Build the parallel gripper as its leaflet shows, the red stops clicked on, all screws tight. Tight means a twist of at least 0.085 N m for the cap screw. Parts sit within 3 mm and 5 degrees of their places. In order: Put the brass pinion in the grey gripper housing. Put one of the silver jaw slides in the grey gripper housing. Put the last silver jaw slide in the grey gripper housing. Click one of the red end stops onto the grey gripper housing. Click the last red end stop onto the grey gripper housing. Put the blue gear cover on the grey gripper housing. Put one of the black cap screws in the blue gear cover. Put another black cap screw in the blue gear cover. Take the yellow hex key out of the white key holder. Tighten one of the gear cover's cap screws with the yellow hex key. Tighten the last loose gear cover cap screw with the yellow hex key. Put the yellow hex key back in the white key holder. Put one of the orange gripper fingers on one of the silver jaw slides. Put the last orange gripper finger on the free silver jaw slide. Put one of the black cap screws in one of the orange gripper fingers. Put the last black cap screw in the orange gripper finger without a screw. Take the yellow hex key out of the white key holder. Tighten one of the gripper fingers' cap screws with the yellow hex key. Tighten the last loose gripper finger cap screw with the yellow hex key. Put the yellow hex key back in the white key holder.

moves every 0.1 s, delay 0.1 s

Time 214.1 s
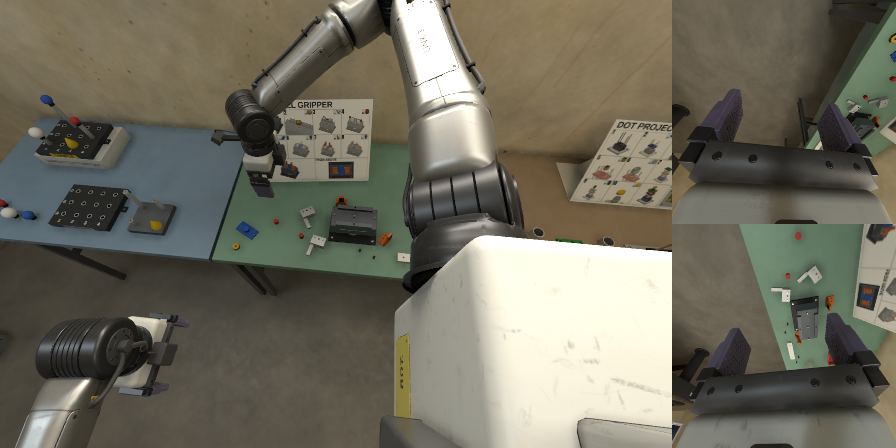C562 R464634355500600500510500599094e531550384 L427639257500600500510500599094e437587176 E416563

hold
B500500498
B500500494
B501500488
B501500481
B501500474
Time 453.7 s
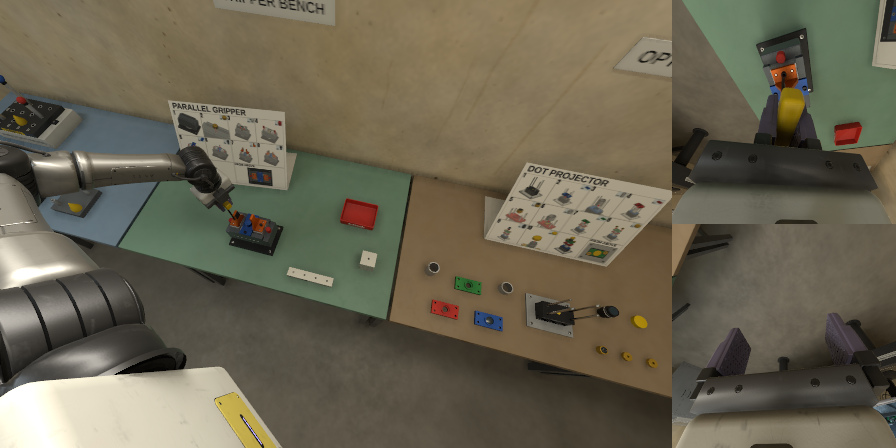C564 R620636193500600500571500430094e601552123 L417682356500600499565501576017e367588311 E545564

L500505500502562500500
L500505500502561500500e507488511
L500505500502560500500e503497504
L500503498501545500500e501499501
L500501499500521500500
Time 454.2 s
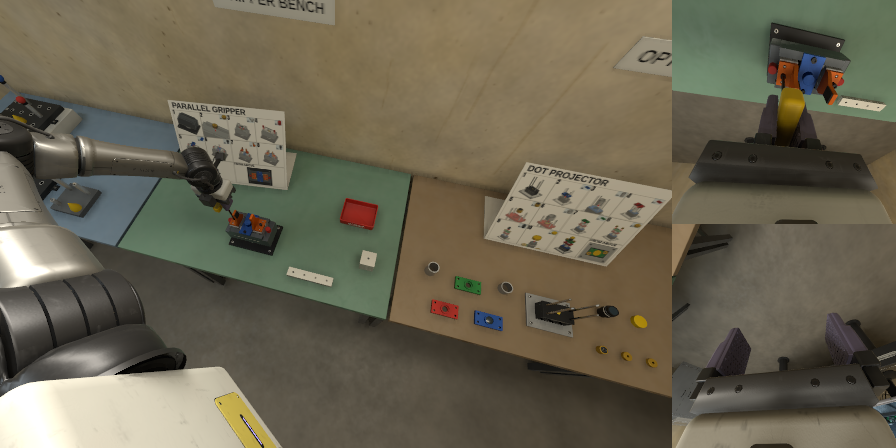C564 R620636192500600500571500430094e601552123 L417683356500600500594500467017e371581318 E545564

hold
hold
L500498499e497503496
L500495500500496500500e492509489
L499495500500475500500e490517484
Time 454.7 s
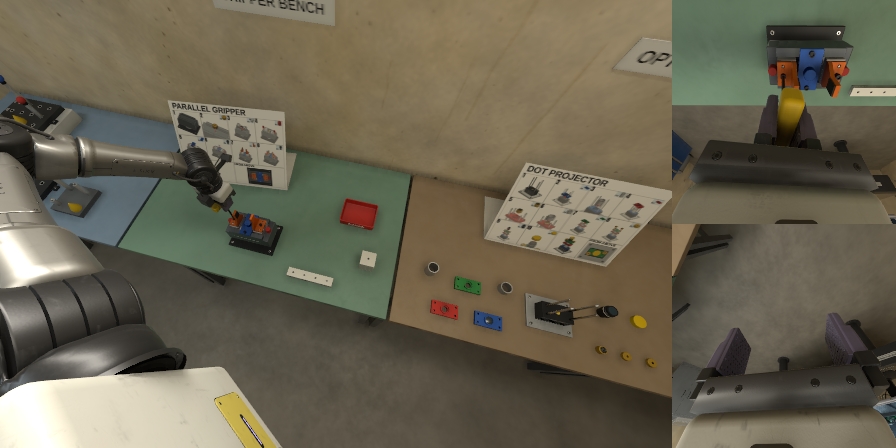C564 R620636193500600500571500430094e601552123 L417683356500600500591500458017e371581318 E545564

L499497500499453500500
L499500499500442500500
L499500500500439500500
L499500499500439500500
L500500500501439500500
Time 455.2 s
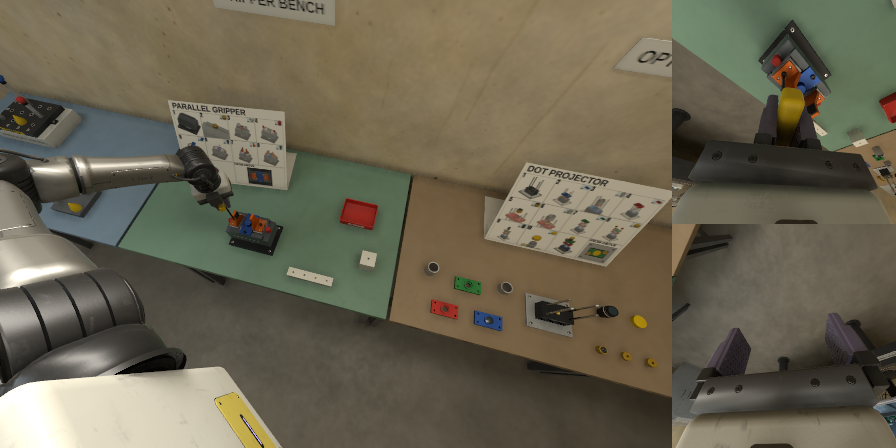C564 R620636193500600500571500430094e601552123 L417681356500600500589500546017e366590309 E545564

L500501499501439500500
L500501499500439500500e499527481
L499500499500441500500
L500500500500441500500e501519487
L500500499500441500500
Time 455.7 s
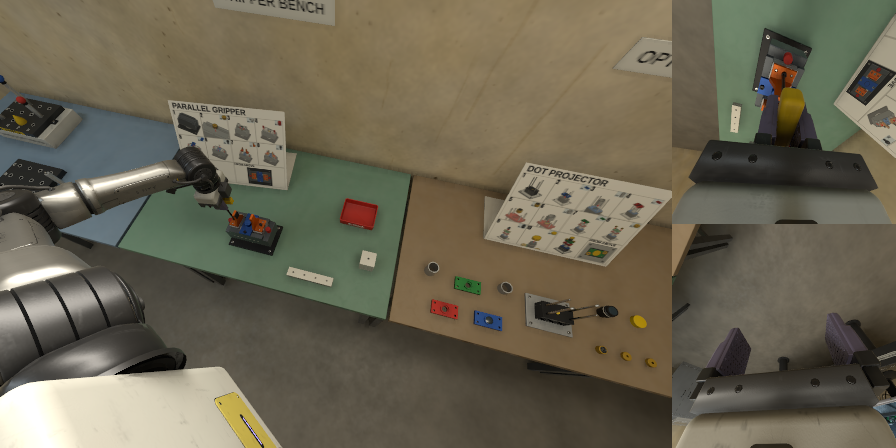C564 R620636193500600500571500430094e601552123 L416682355500600500498500600017e365603300 E545564

L500500500500440500500
L500501498500440500500
L501500500500439501500
L501500500500439501500e513532482
L501500500500439500500
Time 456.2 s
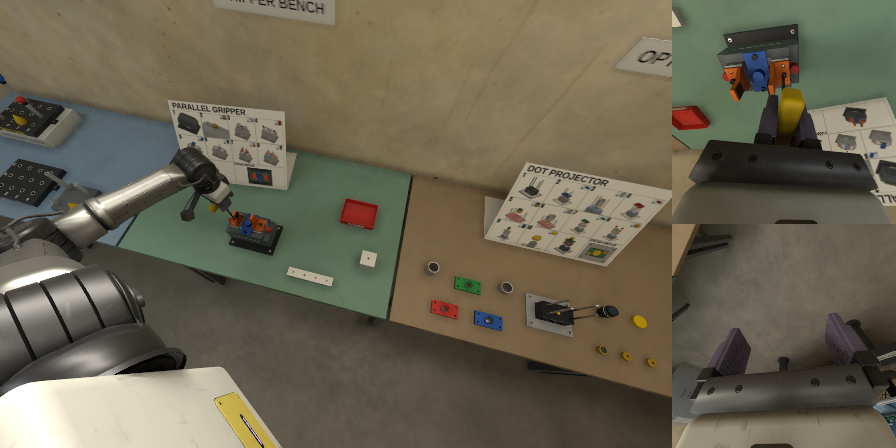C564 R620636193500600500571500430094e601552123 L416681355500600499409500542017e368615292 E545564

L501501499500439500500
L501500501500440501500
L501500501500440501500e523531485
L501501500500439500500
L501501500500439500500
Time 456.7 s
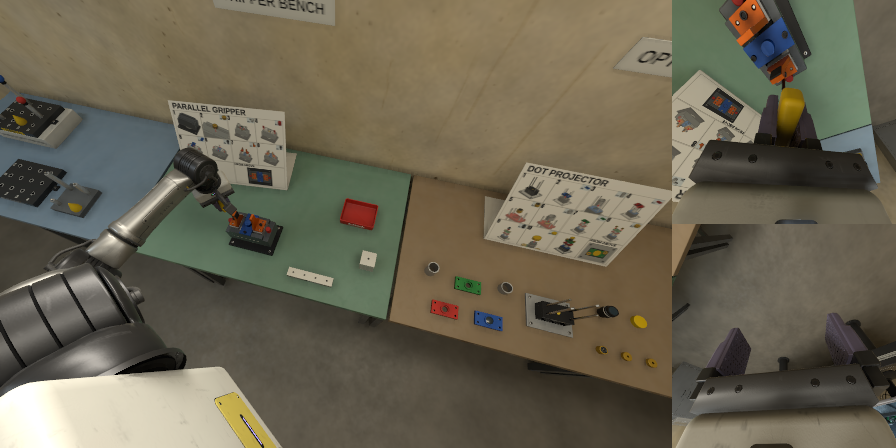C564 R620636193500600500571500430094e601552123 L417681355501600500422500437017e378632283 E545564

L500500501500439501500
L500500501500440501500
L500500501500443500500e518513496
L500503501500462500500e503502500
L499505501e493495502
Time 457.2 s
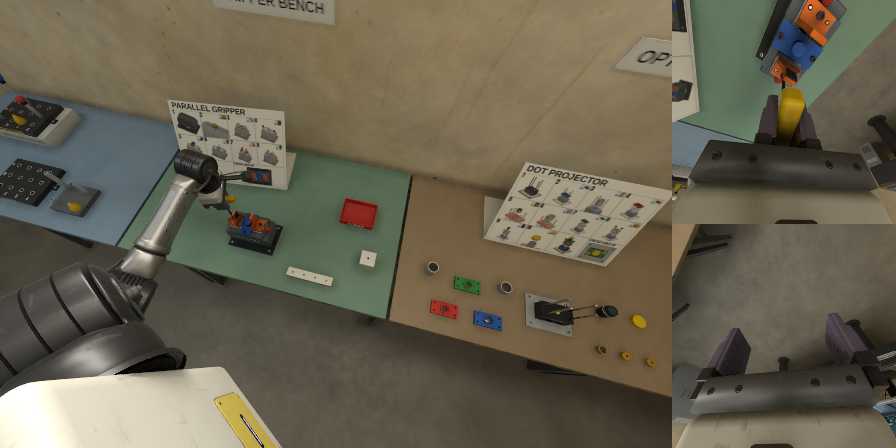C564 R620636192500600500571500430094e601552123 L417682355501600500511500401017e392645278 E545564

L500505500500517500500e470476510
L500502500500544500500e458462516
L499501499500558500500
L500501499500561500500
L501501499500562500500
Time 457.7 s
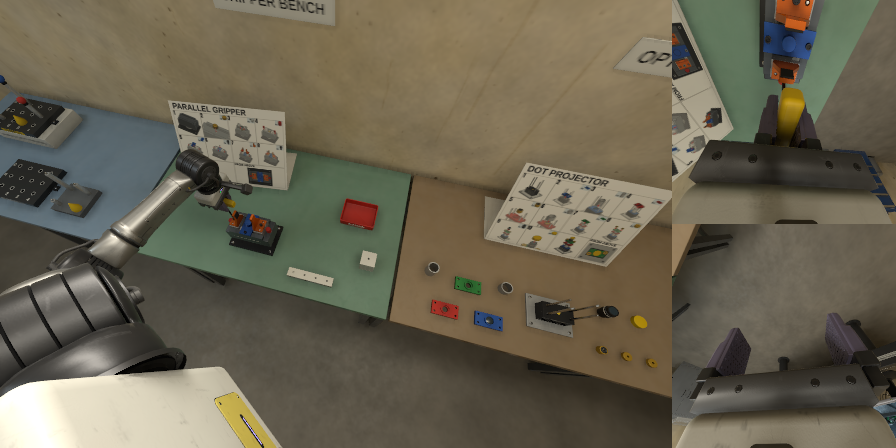C564 R620636193500600500571500430094e601552123 L417683355500600500462500408017e378633284 E545564

L500501499500562500500
L500501498500561499500
L500501499500560499500
L500501499500561500500
L500501499500561500500
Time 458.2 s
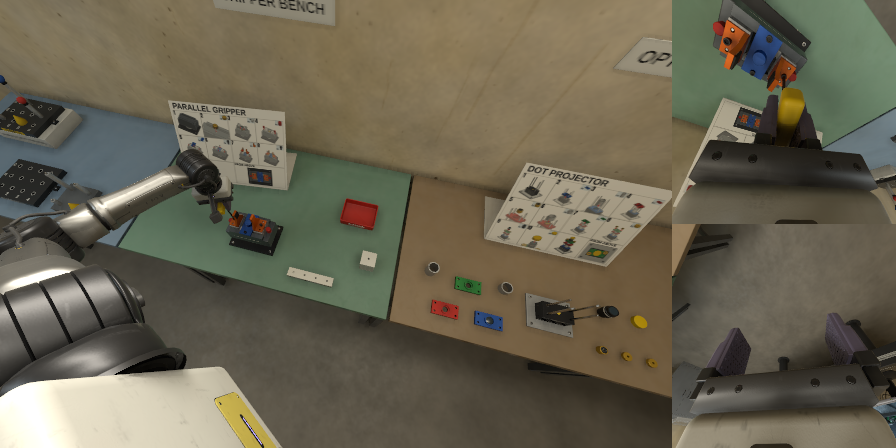C564 R620636193500600500571500430094e601552123 L416683355500600499400500495017e368616293 E545564

L500501499500560500500
L501501500500558500500e497482512
L501501500500559500500
L501501500500560499500e499481513
L500501500499561499500
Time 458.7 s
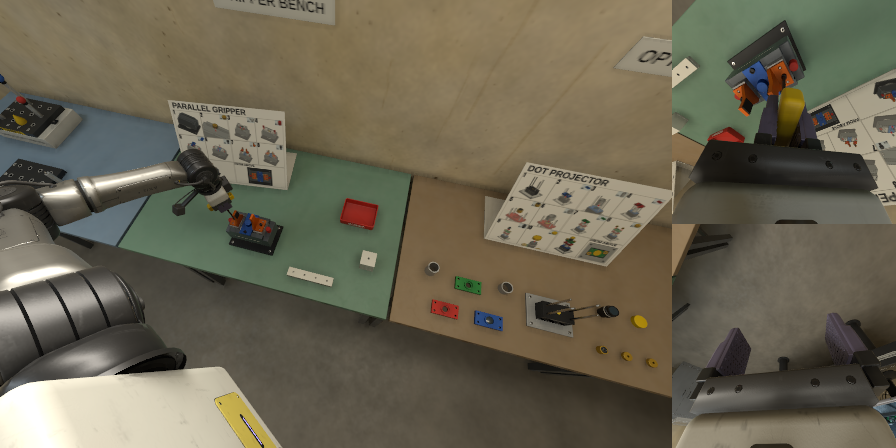C564 R620636193500600500571500430094e601552122 L416683355499600500451499587017e366602301 E545564

L500501501500561500500
L501501500500561500500
L501501500500561500500
L501501500499561500500
L501501500499561500500
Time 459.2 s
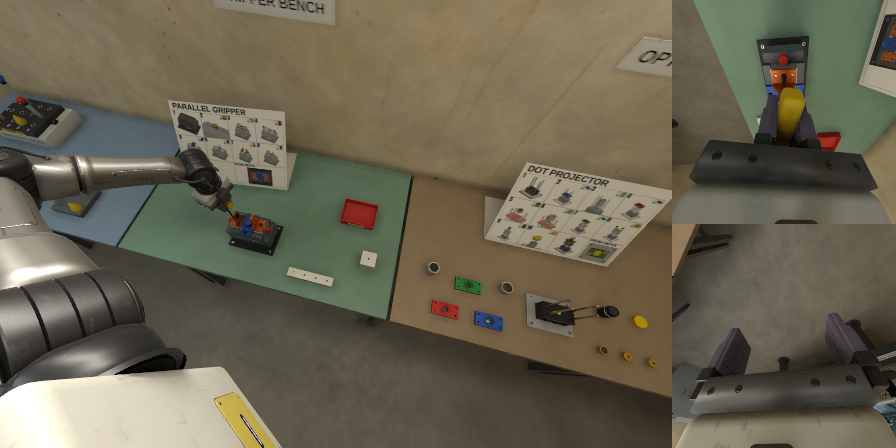C564 R620636193500600500571500430094e601552122 L417683355500600500548500588017e367589310 E545564

L501501500500560500500
L501501500500560500500
L501501499500560500500e505493507
L501501499500559500500e503496504
L501501499500544500500
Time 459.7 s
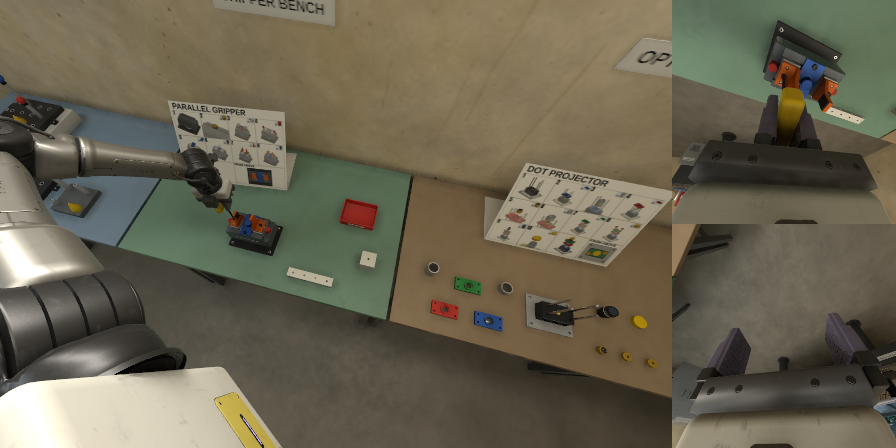C564 R620636193500600500571500430094e601552122 L417683356500600501599500485017e371581318 E545564

L500501499499520500500e503497504
L500501499
L500501499500500500500
hold
hold
